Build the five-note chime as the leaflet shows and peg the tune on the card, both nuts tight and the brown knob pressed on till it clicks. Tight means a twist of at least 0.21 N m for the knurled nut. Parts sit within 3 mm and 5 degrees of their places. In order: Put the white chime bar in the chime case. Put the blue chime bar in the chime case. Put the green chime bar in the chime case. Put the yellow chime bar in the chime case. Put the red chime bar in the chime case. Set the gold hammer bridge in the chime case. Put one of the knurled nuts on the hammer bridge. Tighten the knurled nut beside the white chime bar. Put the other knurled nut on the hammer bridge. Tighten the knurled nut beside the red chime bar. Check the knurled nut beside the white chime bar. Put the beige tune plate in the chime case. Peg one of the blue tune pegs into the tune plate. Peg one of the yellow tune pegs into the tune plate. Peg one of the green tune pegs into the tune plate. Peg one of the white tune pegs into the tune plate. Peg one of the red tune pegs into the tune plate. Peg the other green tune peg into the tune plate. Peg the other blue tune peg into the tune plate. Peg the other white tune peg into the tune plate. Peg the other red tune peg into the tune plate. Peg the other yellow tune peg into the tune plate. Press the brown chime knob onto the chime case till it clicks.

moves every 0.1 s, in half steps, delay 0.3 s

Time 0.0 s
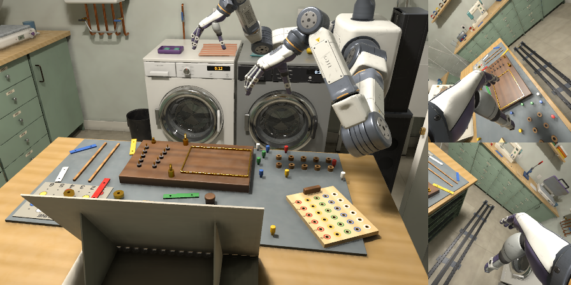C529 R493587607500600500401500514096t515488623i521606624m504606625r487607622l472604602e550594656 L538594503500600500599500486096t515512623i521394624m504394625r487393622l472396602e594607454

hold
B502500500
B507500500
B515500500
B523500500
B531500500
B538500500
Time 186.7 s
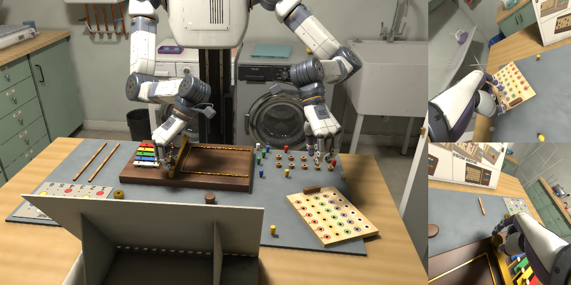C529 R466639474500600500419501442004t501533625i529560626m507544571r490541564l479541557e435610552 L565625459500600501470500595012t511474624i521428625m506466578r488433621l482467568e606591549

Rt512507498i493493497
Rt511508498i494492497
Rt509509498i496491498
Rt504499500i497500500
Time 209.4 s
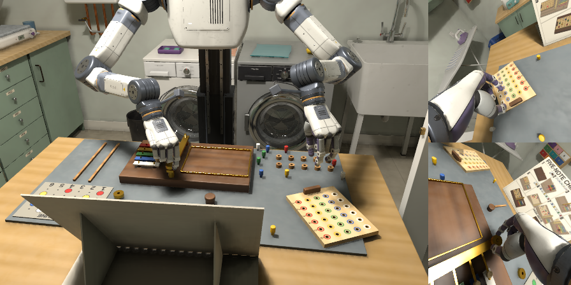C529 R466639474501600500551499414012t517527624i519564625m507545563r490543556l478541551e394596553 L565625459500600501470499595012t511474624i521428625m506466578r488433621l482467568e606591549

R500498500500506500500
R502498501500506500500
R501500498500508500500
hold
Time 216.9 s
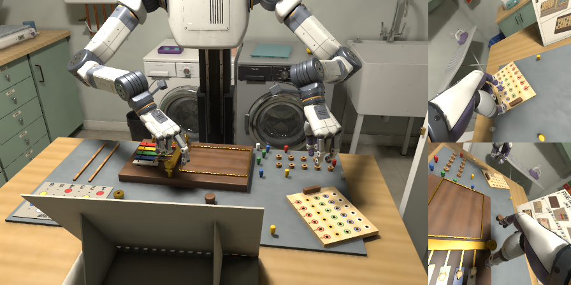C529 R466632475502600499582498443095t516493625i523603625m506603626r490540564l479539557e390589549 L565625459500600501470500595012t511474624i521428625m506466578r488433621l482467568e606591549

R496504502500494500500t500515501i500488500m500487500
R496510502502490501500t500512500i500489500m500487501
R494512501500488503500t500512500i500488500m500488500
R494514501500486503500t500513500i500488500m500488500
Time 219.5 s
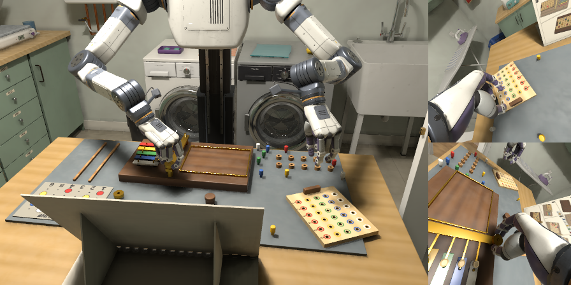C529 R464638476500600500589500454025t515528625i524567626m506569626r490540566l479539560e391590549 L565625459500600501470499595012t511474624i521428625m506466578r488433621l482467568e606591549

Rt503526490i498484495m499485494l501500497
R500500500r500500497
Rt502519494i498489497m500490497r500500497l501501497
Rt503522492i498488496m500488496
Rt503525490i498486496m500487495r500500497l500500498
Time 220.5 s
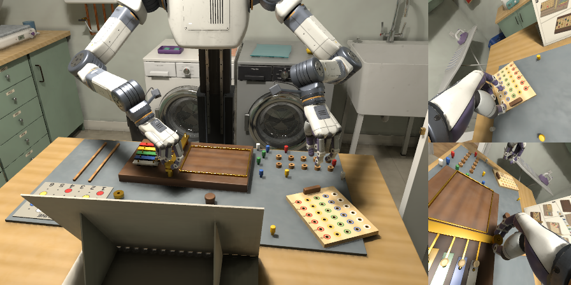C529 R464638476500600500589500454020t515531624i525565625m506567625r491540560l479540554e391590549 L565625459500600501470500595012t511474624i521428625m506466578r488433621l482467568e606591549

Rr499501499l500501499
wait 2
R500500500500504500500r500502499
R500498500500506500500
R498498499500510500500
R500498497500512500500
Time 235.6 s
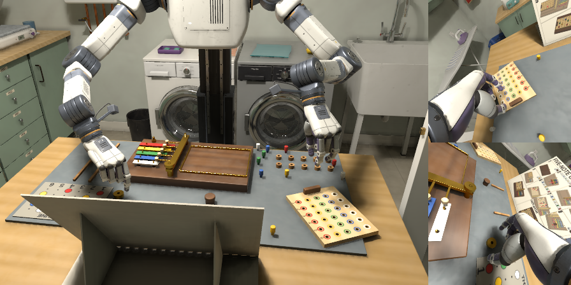C529 R429645460500600500579500439042t515507625i515585626m506544574r490540566l479539559e386586550 L565625459500600501470500595012t511474624i521428625m506466578r488433621l482467568e606591549

R502524501t500501500i500498500m500499500r499500500l500500501
R501520498t500503500m500500501r500500501
R498516499t500502500i500498500m500500501r500500501l500500501
R498512499t500508499i500491499m500500498r500500498l500500498
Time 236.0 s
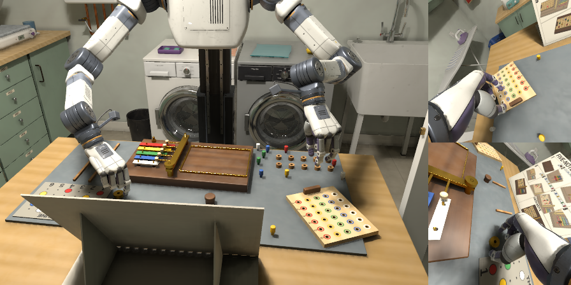C529 R429650460500600500578500438029t515516624i515576625m506544573r490540565l479539559e388588550 L565625459500600501470500595012t511474624i521428625m506466578r488433621l482467568e606591549

R498508499t500503500i500497500m500500499r500500499l500500499
R501504498t500499500i500502500m500500501r500500501
Rl500500501
Rr500500501
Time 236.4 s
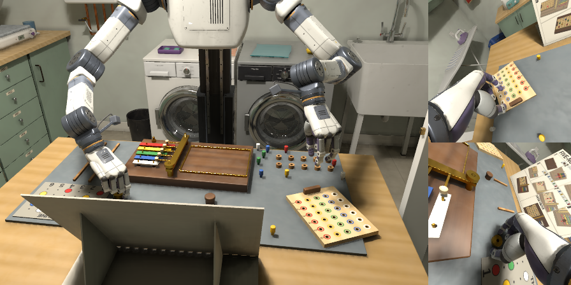C529 R429653460500600500578500438021t515521624i515571625m506543573r490540565l479539559e389589550 L565625459500600501470500595012t511474624i521428625m506466578r488433621l482467568e606591549

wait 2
Rt500511500i500489500
R498500499t500505500i500497500m500500499
Rt500504500i500497500m500500499
Rt500504500i500496500m500501500
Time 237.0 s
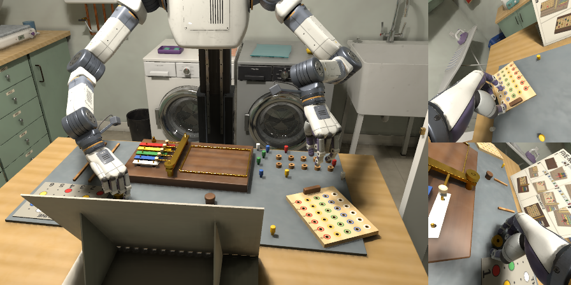C529 R429653459500600500578500438026t515518624i515575625m506543575r490540566l478539559e390589550 L565625459500600501470500595012t511474624i521428625m506466578r488433621l482467568e606591549

Ri500496500m500500501
Rt500505500i500495500
Rt500505499i500496499m500500499
Rt501511497i501489497m500500497r500500497l501500498
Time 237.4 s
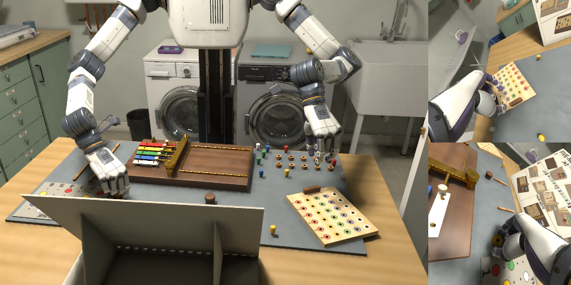C529 R429653459500600500578500438018t515524624i516570625m506544574r490540566l478539559e390589550 L565625459500600501470500595012t511474624i521428625m506466578r488433621l482467568e606591549

Rt501517495i502484495
Rt501516495m500500497r500500497l501500497
Rt501517495i502483495m500500497r500500497
Rm500500497r500500497l500500498
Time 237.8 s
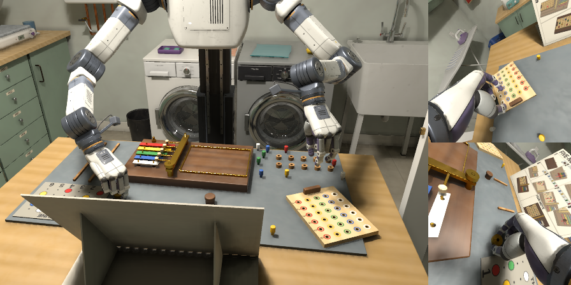C529 R429653459500600500578500438012t515528625i515566625m506544573r490540566l479539559e390589550 L565625459500600501470500595012t511474624i521428625m506466578r488433621l482467568e606591549

Rm500500497r500500497l500500498
hold
Rt501516495m500500497r500501497l500501498
hold
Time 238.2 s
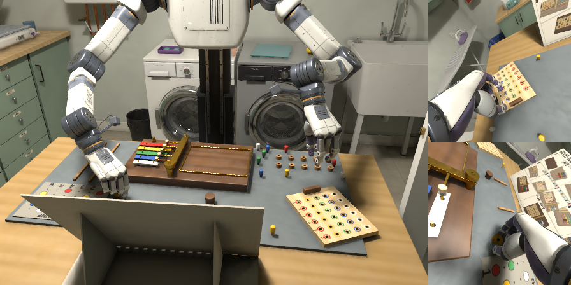C529 R429653459500600500578500438011t515529624i515566625m506544569r490540562l479539556e390589550 L565625459500600501470500595012t511474624i521428625m506466578r488433621l482467568e606591549

Rm500500497r500501497l500501498
hold
Rm500501498r500501498l500501498
hold
R500496500
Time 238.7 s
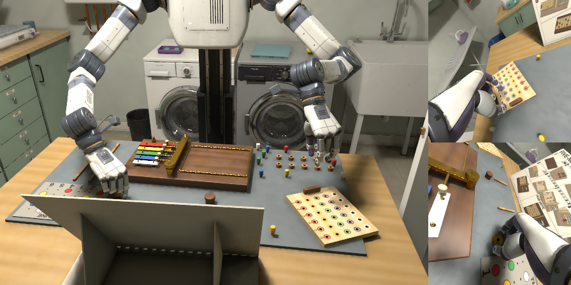C529 R429653459500600500578500438011t516529624i515566625m506544565r490541558l479541553e390589550 L565625459500600501470500595012t511474624i521428625m506466578r488433621l482467568e606591549

R500492500m500500499r499502499
R500484500
R500480500
R500476500
R499472502
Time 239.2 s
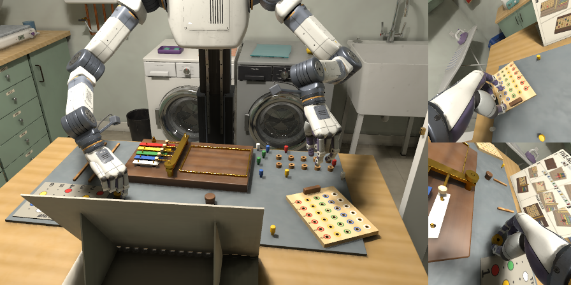C529 R429652459500600500578500438012t516529624i515566625m506545563r490543556l478542551e390589550 L565625459500600501470500595012t511474624i521428625m506466578r488433621l482467568e606591549

R502470504
R506468509
R510458514t500516496e478482507
R513446519
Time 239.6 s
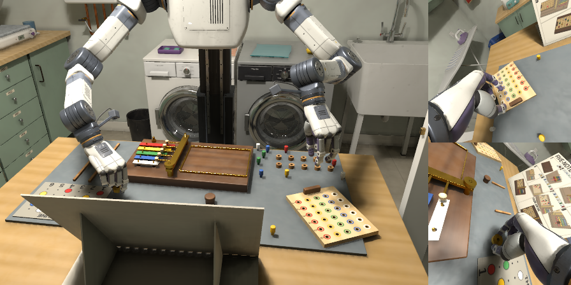C529 R429647459500600500578500438012t516529624i515566625m506545563r490543556l478542551e388588550 L565625459500600501470500595012t511474624i521428625m506466578r488433621l482467568e606591549

R523438530
R530438545
R539454559t501514496i503485496
R548472570t500513496i502486496
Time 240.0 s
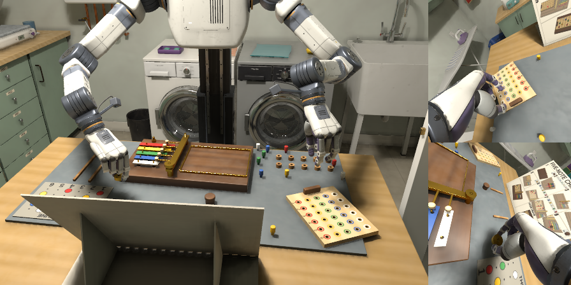C529 R431638463500600500578500438012t515528624i515566625m506545563r490543556l478542551e384585551 L565625459500600501470500595012t511474624i521428625m506466578r488433621l482467568e606591549

R553490578501498498500t500512496i502487496
R552496580i502488497
R552498580t501513497i502487497
R553496578t502516496i503484496
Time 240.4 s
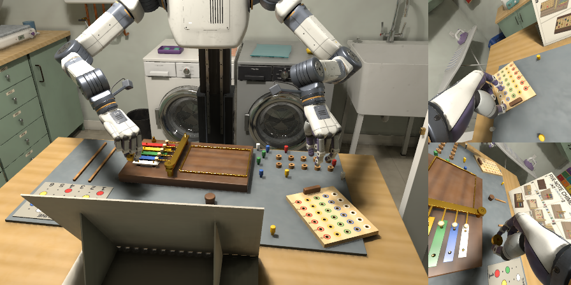C529 R438630473500600499578500438012t514528624i515566625m506545563r490543556l478542551e378583557 L565625459500600501470499595012t511474624i521428625m506466578r488433621l482467568e606591549

R555496578t502517496i502483495
R555498578t502516496i502484495
R555500575t502514496i502486495
R553500574t502511497i502488496
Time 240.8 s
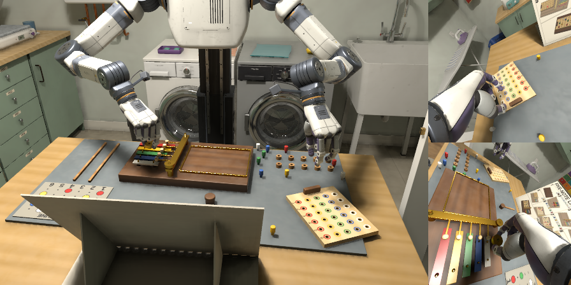C529 R450629491500600499579500438012t514528624i516566626m506545563r490543556l478542551e375585564 L565625459500600501470499595012t511474624i521428625m506466578r488433621l482467568e606591549

R551500577t501510497i501490497
R548502578t501512497i501488497
R544506570t502517495i502485495
R541512560i502484495
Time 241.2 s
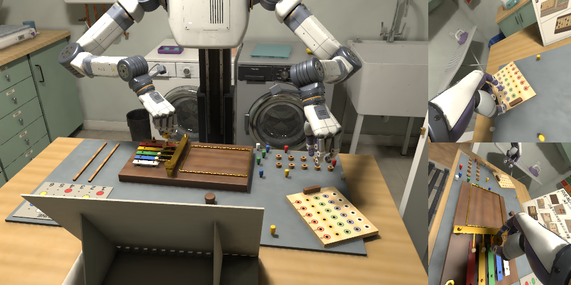C529 R461629506500600499579499438012t515528624i516565625m506545563r490543556l478542551e376588569 L565625459500600501470499595012t511474624i521428625m506466578r488433621l482467568e606591549

R533516547t501518495i502483495
R523518533
R514516522
R507512515
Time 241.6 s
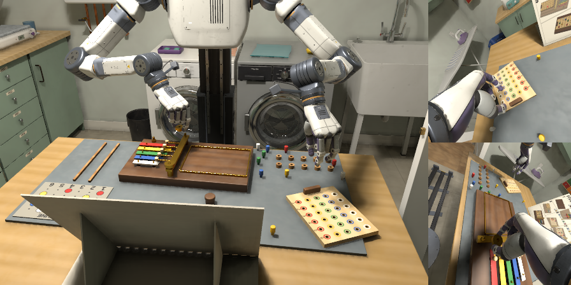C529 R470631520500600500579499438012t515528624i515565625m506545563r490543556l478542551e378593573 L565625459500600501470500595012t511474624i521428625m506466578r488433621l482467568e606591549

R503506509t502515496i503484495
Rt502514496i503485496
R502500501i502486496
hold
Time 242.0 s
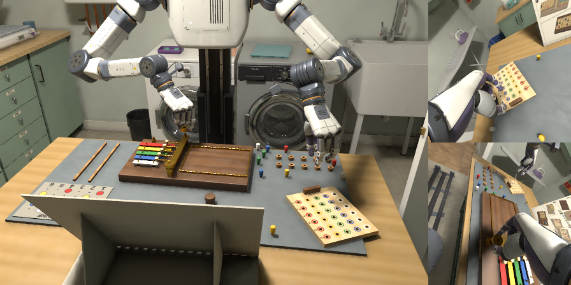C529 R472634524500600500579500438012t514528624i515566625m506545563r490543556l478542551e380596576 L565625459500600501470500595012t511474624i521428625m506466578r488433621l482467568e606591549

hold
hold
hold
R500502497
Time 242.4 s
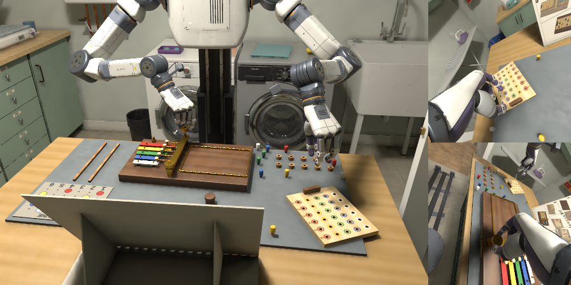C529 R473634524500600500579500438012t515528624i515566625m506545563r490543556l478542551e380596576 L565625459500600501470500595012t511474624i521428625m506466578r488433621l482467568e606591549

Rt500513496
R501504496
R500504497
R500504497t501514496i502485495
R500504500t502516496i503484495
R500504500
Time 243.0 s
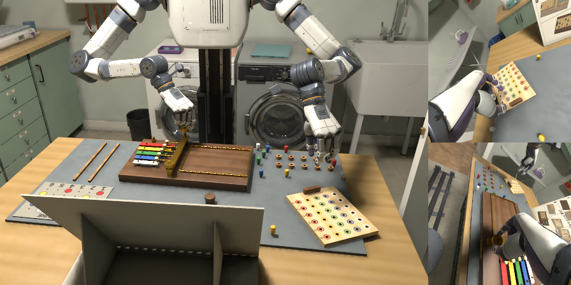C529 R473634524500600500579500438012t515528624i515566625m506545563r490543556l478542551e380596576 L565625459500600501470500595012t511474624i521428625m506466578r488433621l482467568e606591549

R502504501t502517495i503483495
R500504500
R500506500
R500506500
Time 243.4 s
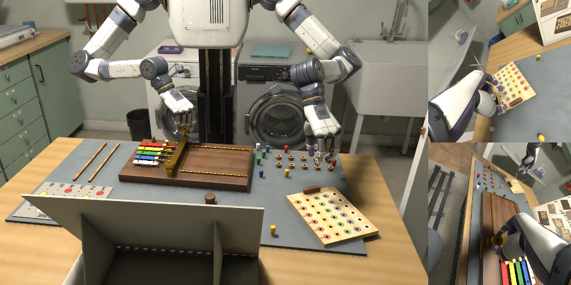C529 R473635523500600500579500438012t515528624i515565625m506545563r490543556l478542551e380596576 L565625459500600501470500595012t511474624i521428625m506466578r488433621l482467568e606591549

R500506500
R500506500
R499506502
R499506502t502516496i502484495
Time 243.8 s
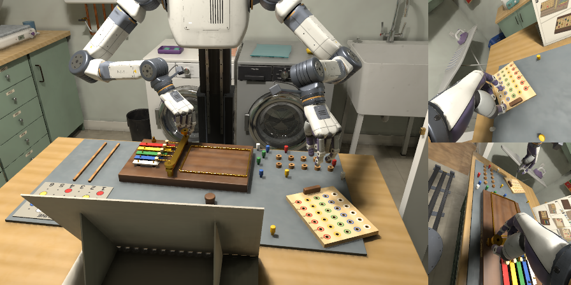C529 R473636523500600500579500438012t515528624i516565625m506545563r490543556l478542551e380597576 L565625459500600501470500595012t511474624i521428625m506466578r488433621l482467568e606591549

hold
hold
R499502502
Rt501514496i502485496
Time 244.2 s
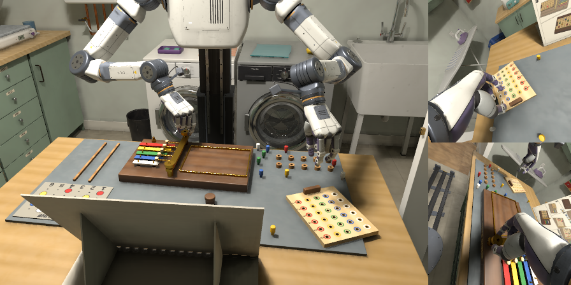C529 R473637524500600500579500438012t515528624i515566625m506545563r490543556l478542551e380597577 L565625459500600501470500595012t511474624i521428625m506466578r488433621l482467568e606591549

Ri502486496
R500500500t501513496
Rt502513497i502486496
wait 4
R499500502500502500500t501512497i502487497
R499500502500506500500i502488497
R499502502500514500500t502511497
R499502502500524500500t502510498i502488497
R499502502500532500500t502509498i501489497
